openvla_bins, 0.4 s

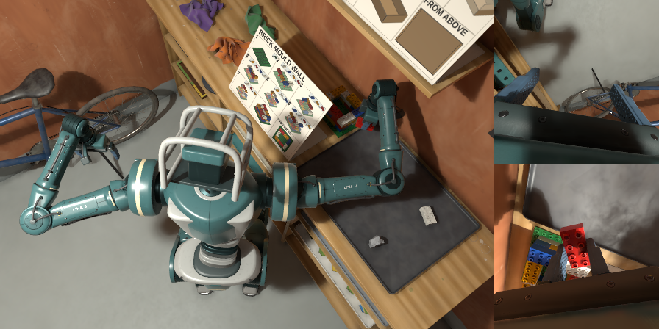R 441 -155 1415, -1 42 91, -35 85 -40, 31. L -518 -32 1343, 0 42 91, -100 -3 2, 110. Base. Camera 1320, 0 -42 -91

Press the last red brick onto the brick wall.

113 74 146 127 150 179 52 128 128 128 128 128 128 255 128 128 128
